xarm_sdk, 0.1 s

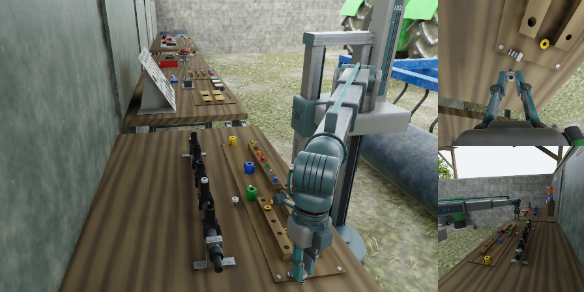R 793 -537 66, 0 0 -100, -34 94 0, 17. Camera 1237 -783 568, -90 15 -41, 16 99 -1
arm.set_servo_cartesian([793.4, -536.8, 66.2, 180.0, 0.1, -160.2])
arm.set_gripper_position(155)

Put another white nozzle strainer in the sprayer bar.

arm.set_servo_cartesian([778.2, -552.4, 119.6, 180.0, 0.1, -161.9])
arm.set_gripper_position(121)
